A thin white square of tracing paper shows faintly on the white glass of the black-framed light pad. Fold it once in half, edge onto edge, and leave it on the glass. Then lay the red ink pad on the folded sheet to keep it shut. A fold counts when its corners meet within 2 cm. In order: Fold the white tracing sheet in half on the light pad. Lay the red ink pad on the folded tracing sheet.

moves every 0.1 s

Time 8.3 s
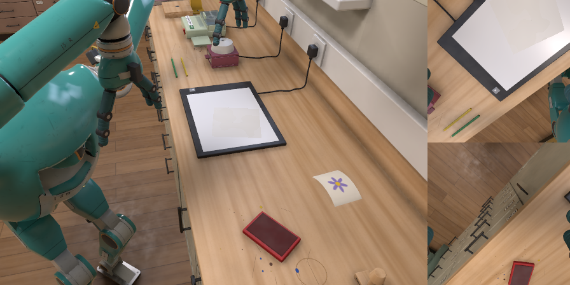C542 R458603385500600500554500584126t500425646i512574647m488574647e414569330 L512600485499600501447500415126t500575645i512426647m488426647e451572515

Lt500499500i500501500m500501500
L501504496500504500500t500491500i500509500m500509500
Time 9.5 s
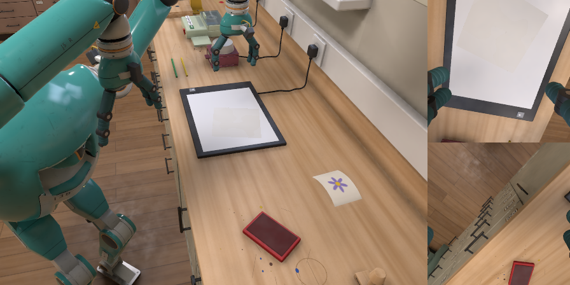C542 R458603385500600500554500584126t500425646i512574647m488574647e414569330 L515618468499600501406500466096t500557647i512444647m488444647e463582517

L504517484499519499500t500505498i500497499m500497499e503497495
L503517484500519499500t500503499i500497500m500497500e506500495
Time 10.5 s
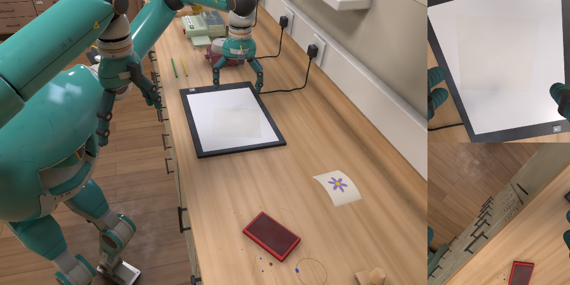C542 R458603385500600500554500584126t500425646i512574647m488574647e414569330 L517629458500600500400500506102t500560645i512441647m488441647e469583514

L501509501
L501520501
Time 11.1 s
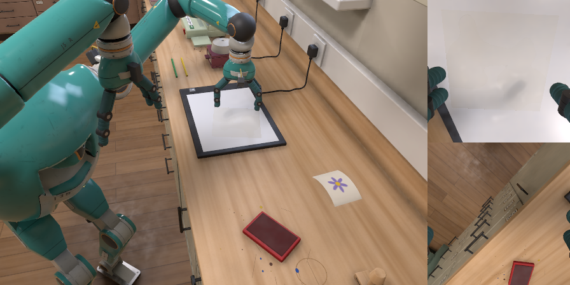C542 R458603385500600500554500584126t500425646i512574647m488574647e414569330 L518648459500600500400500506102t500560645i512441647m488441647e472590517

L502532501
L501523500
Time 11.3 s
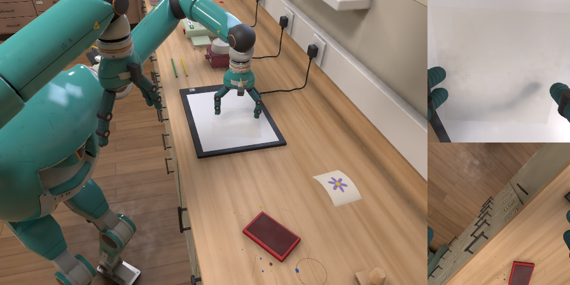C542 R458603385500600500554500584126t500425646i512574647m488574647e414569330 L518654459499600500400499506102t500560645i512441647m488441647e472592518

L500515500
L500511500
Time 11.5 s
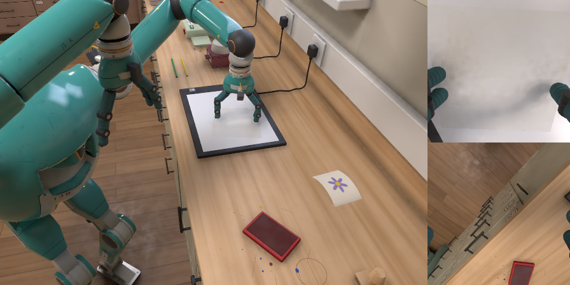C542 R458603385500600500554500584126t500425646i512574647m488574647e414569330 L518657459499600500400499506102t500560645i512441647m488441647e473592518

L500508500
L500508500
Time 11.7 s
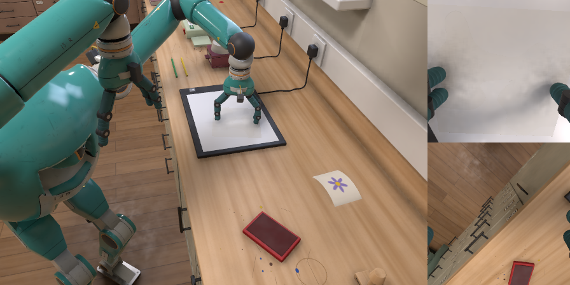C542 R458603385500600500554500584126t500425646i512574647m488574647e414569330 L518659459499600500400499506102t500560645i512441647m488441647e473592518

L500505500
hold
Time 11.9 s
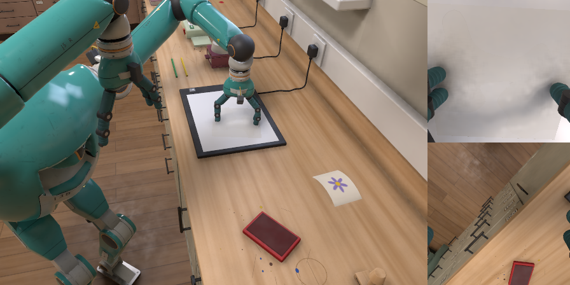C542 R458603385500600500554500584126t500425646i512574647m488574647e414569330 L518660459500600500400500506102t500560645i512441647m488441647e473593518

L500500500
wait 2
L500501500
L500502500
L500502500500499500500
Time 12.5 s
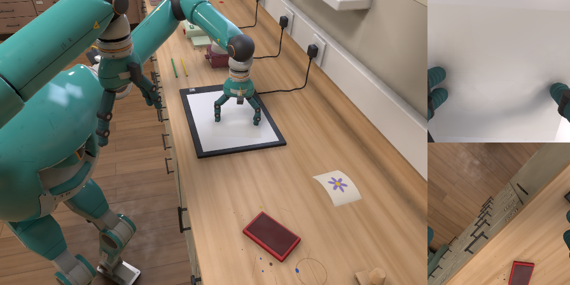C542 R458603385500600500554500584126t500425646i512574647m488574647e414569330 L518660459500600500400500506102t500560645i512441647m488441647e473593518

hold
hold
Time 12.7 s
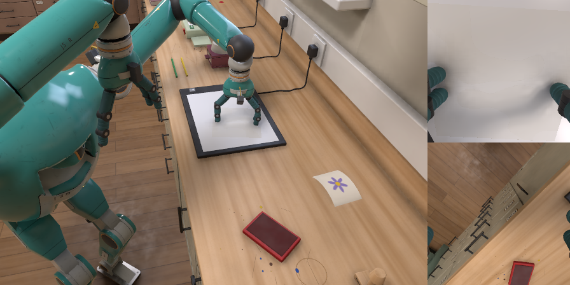C542 R458603385500600500554500584126t500425646i512574647m488574647e414569330 L518660459500600500400500505103t500560645i512441647m488441647e473593518

R508504496503505500500 Lt500494500i500503500m500504500
R515507491506510500500 Lt500486500i500511500m500511500
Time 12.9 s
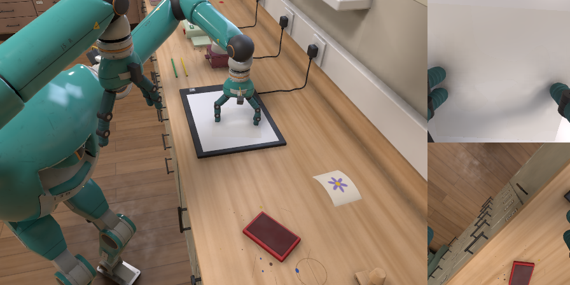C542 R459604385501600502556498583126t500425646i512574647m488574647e414570329 L518660459500600500400500505102t500560645i512441647m488441647e473592518

R520510487508514501500 L500502500m500512500
R522510486509515501500 Lt500490500i500511500m500512500
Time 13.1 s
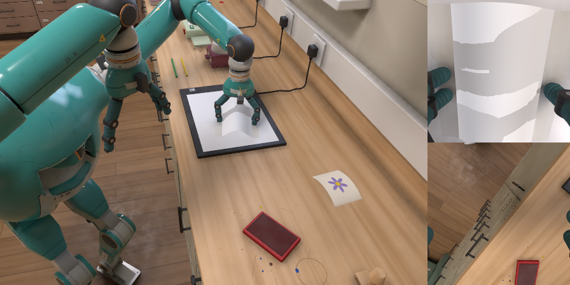C542 R463606382500600507564494576126t500425646i512574647m488574647e415572327 L518660459500600500400500505087t500551645i512448647m488448647e473593518

R523511486510516501500 Li500512500m500512500
R523511486509516500500e500511487 Lt500496500i500512500m500512500
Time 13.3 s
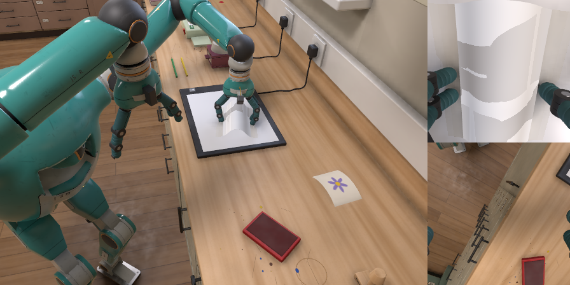C542 R467608380501599513571491570126t500425646i512574647m488574647e416575324 L518660459500600500400500505080t500549645i512451647m488452647e473593518

R523511486509516500500e499510488 Lt500495500i500512500m500512500
R522511486509515500500e500511488 Lt500493500i500512500m500512500
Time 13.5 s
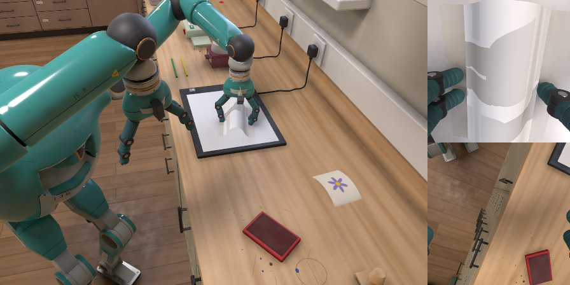C542 R473611376503598521580485558126t500425646i512574647m488574647e415577321 L518660459500600500400500505070t500546645i512459647m488459646e473592518

R523511486509515501500e501513489 Lt500492500i500512500m500512500
R523511486510516501500e501513489 Lt500490500i500512500m500512500
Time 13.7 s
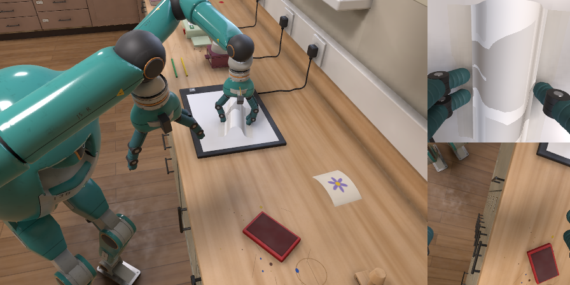C542 R478613373505596527586482547126t500425646i512574647m488574647e416580319 L518660459500600500400500505060t500542645i512466647m488466646e473592518

R523511486510516500500 Lt500488500i500512500m500512500
R522511486509516500500 Lt500488500i500512500m500512500
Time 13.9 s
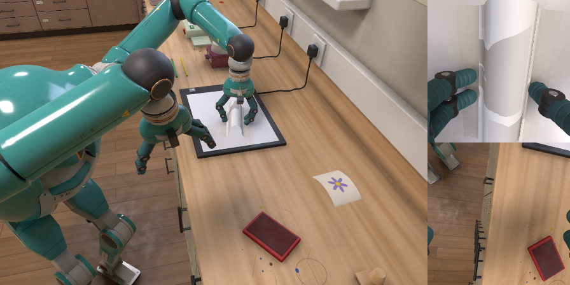C542 R483615370508594533591479535126t500425646i512574647m488574647e416583316 L518660459500600500400500505047t500536645i512472647m488472646e473592518

R522511487509515500500 Lt500488500i500512500m500512500
R522511487509515500500 Lt500488500i500511500m500511500
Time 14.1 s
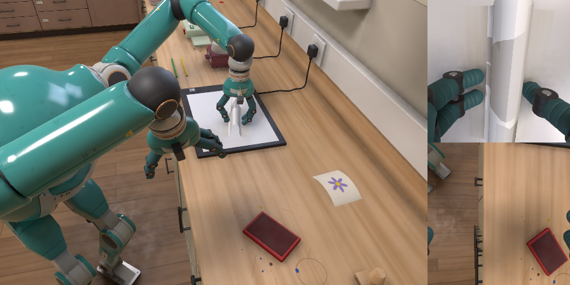C542 R487618368512592538595478523126t500425646i512574647m488574647e416586314 L518660459500600500400500505034t500530645i512479647m488479646e473592518

R523511486509516500500 Lt500488500i500505500m500505500
R523512486510516501500 Lt500489500i500505500m500505500
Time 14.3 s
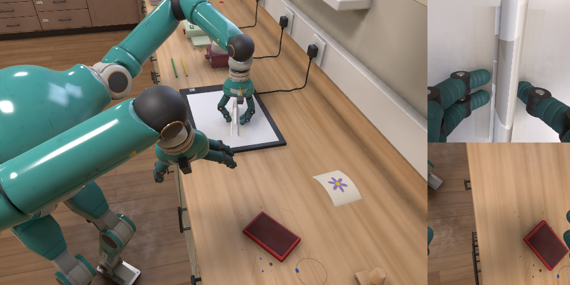C542 R492620365517589543597477510126t500425646i512574647m488574647e417589313 L518660459500600500400500505021t500523645i512485647m488484646e473593518

R523512487510516501500e500509494 Lt500499500m500502500
R522511487509516500500e500508494 Lt500496498i500507498m500507498
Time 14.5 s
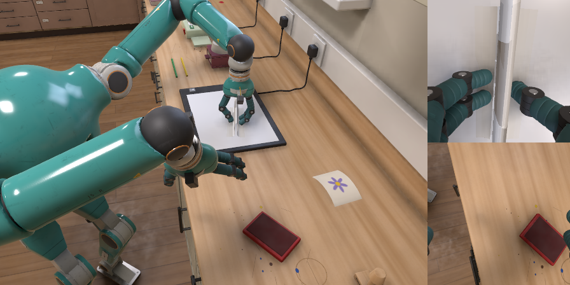C542 R497623362521586547597478497126t500425646i512574647m488574647e417591311 L518660459500600500400500505015t500518645i512486646m488486646e473593518

R522510487509516500500 Lt500492497i500510497m500510497
R522511487509515500500 Lt500491497
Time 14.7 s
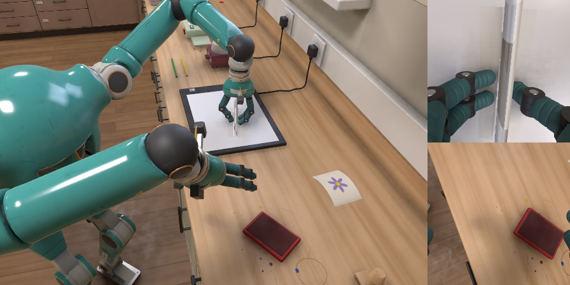C542 R502625359527582550596478484126t500425646i512574647m488574647e417594310 L518660459500600500400500505009t500516644i512491645m488490645e473593518

R522512486509515500500
R522512487509516500500 Lt500496499i500504499m500504499
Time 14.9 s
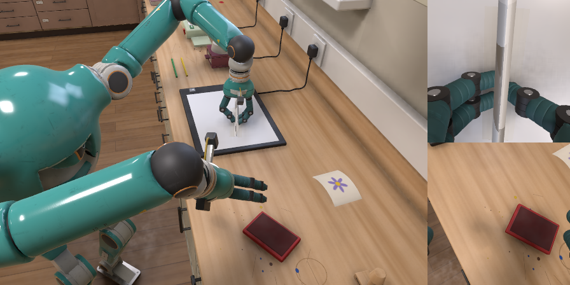C542 R507627356532579552594480472126t500425646i512574647m488574647e417597309 L518660459500600500400500505000t500511642i512495644m488494644e473593518

R522511487510516501500 Lt500498500i500503500m500502500
R521511487510516501500 Lt500499500i500502500
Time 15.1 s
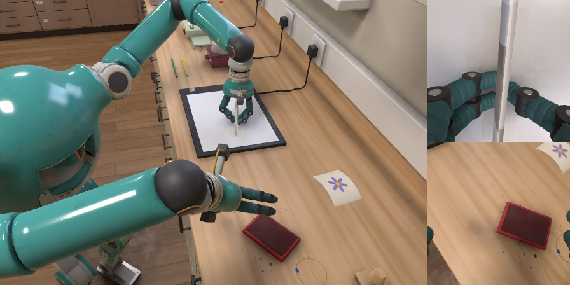C542 R512629353538575554590483460126t500425646i512574647m488574647e418600308 L518660459500600500400500505000t500511643i512495644m488495644e473593518

R520511488509515500500e501508497 Li500501500m500501500
R519511489508515500500 Lt500501501i500500501m500500501
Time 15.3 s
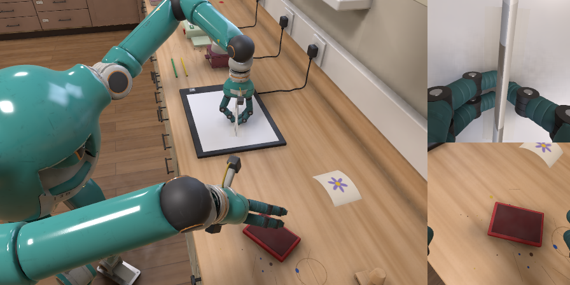C542 R516632351544572554585487449126t500425646i512574647m488574647e418602307 L518660459500600500400500505000t500512643i512495645m488495644e473593518

R516509492508513500500 Lt500502501i500499501m500499501
R513512494507511500500 Lt500503501
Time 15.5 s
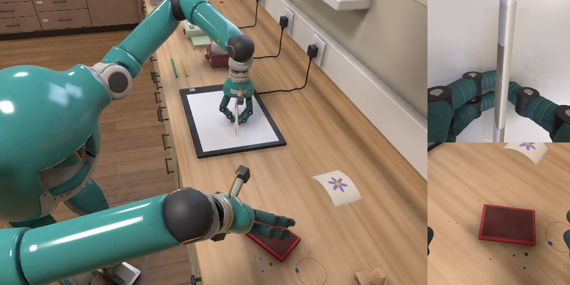C542 R520634349549569554579490440126t500425646i512574647m488574647e418603307 L518660459500600500400500505000t500512643i512495645m488495645e473593518

R513520498504507500500 Lt500503501
R513527502 Li500498501m500498501
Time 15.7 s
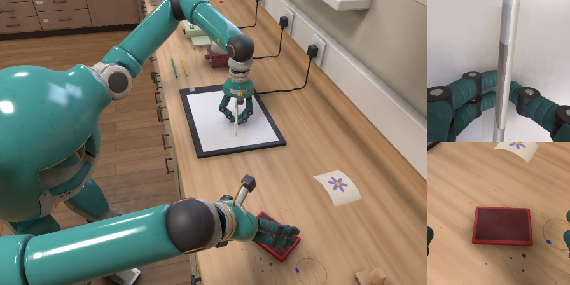C542 R522636348552567553576492435126t500425646i512574647m488574647e419606307 L518660459500600500400500505001t500513643i512495645m488495645e473593518

R510526505 Lt500503501
R506520504
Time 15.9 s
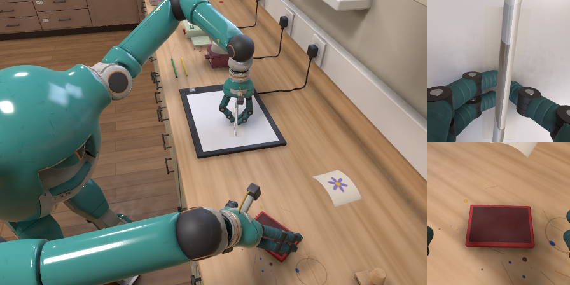C542 R525643349552567553575493435126t500425646i512574647m488574647e421609308 L518660459500600500400500505002t500514644i512495645m488494645e473593518

R502511502
Lt500502501i500498501m500498501
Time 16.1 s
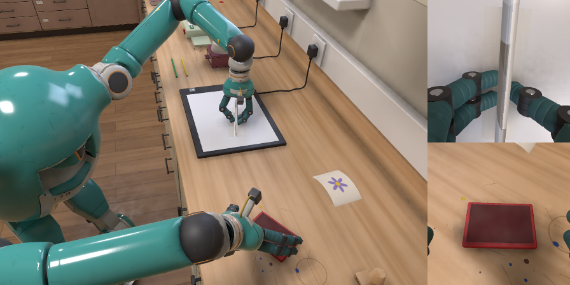C542 R526646349552567553575493435126t500425646i512574647m488574647e421611308 L518660459500600500400500505003t500514644i512494645m488494645e473593518

hold
hold
R501503502 L500494500t500499500i500501500m500501500
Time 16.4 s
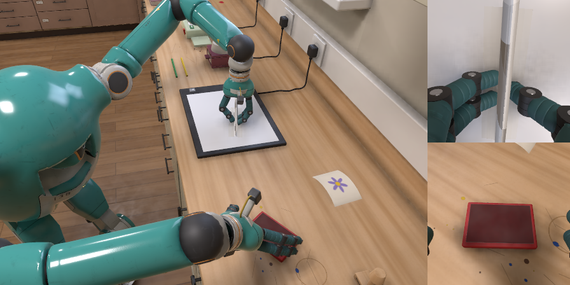C542 R525646349553567553575493435126t500425646i512574647m488574647e421611308 L518660459500600500400500505004t500515644i512494646m488494645e473593518

R503506503 L500487500500500499500t500495499i500503499m500503499
R504509504 L500484500500498496500t500491497i500506497m500506497
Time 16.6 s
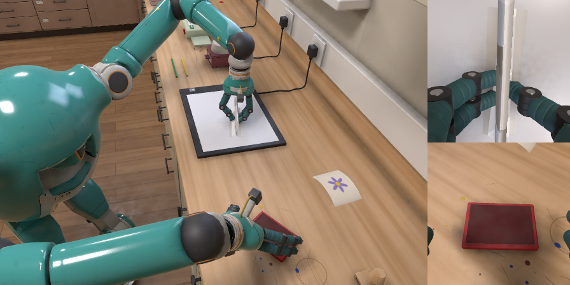C542 R526647350552567553575493435126t500425646i512574647m488574647e422611308 L518657459500600500400500505003t500514644i512495646m488494645e472592518

R504510504e505503504 L498487499501496492500i500506497
R504511505e504502504 L497493499502493488500i500505498m500505498
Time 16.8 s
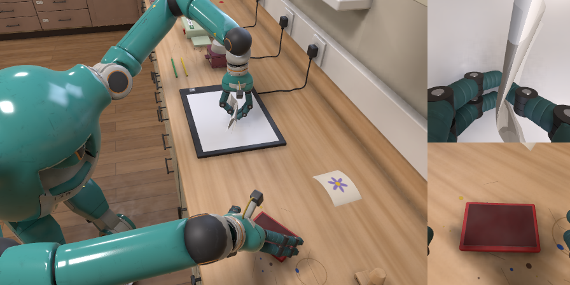C542 R527650351552567553575493435126t500425646i512574647m488574647e423612309 L518654459505600501400505502000t500510643i512497644m488497644e470588518

R504511505 L497497499502491485500t500497499i500503499m500502500
R504512504 L497499498502490484500t500498499
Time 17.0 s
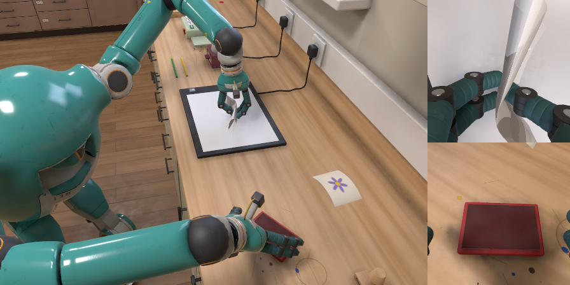C542 R528652352552567553575493435126t500425646i512574647m488574647e424613310 L517654459516599503401516495000t500510643i512497645m488497644e466583517

R504511504500499500500 L497498498501490484500t500498500i500502500m500501500
R505511504 L497499498502490484500t500499500e492493500
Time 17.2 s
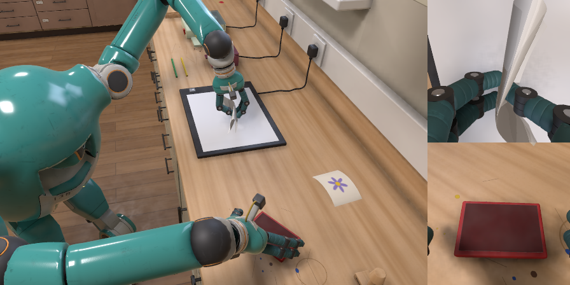C542 R529654353552567553576493435126t500425646i512574647m488574647e425615311 L517653458528596506405528489000t500510643i512497645m488497644e462579516

R504510504 L496500498502490484500i500501500e498499501
R504509504 L497501498501490484500t500500501i500501500m500500501e499496497
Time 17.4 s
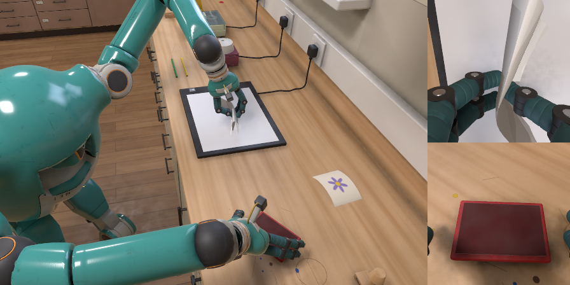C542 R530657354552567554576493435126t500425646i512574647m488574647e426616312 L516653458538592510410540482000t500510644i512497645m488497644e462579516

R503508504 L496501498502491485500t500501500m500499501
R503507503 L493504497501494490500t500501501i500500501
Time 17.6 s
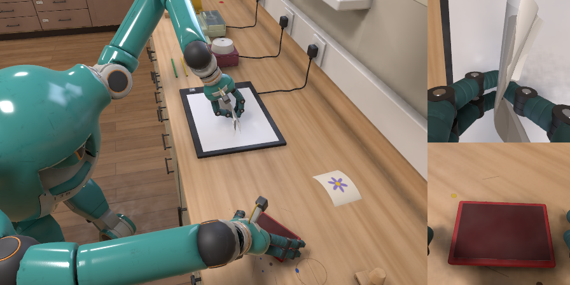C542 R530658355552567554576493435126t500425646i512574647m488574647e426617313 L516653458548587514416550477000t500511644i512497645m488497645e461577515

R503507502 L490508497500497496500
R503506503 L489509497t500501501i500499501m500499501
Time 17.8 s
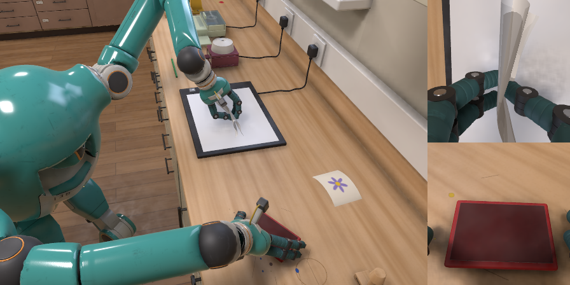C542 R531660355552567553576493435126t500425646i512574647m488574647e427618313 L514655457551585515419553475000t500512645i512496646m488496645e462577514

R502506502 L489508497e502498496
R501505501 L490506497e487475480
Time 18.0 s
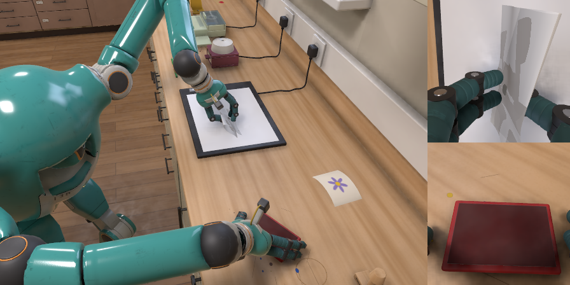C542 R532661356552567553576493435126t500425646i512574647m488574647e428619314 L511657457551585515419553475000t500513645i512496646m488496646e463577513

R500504500 L491505496500500501500e475458464
R499504500 L494504497498500507500
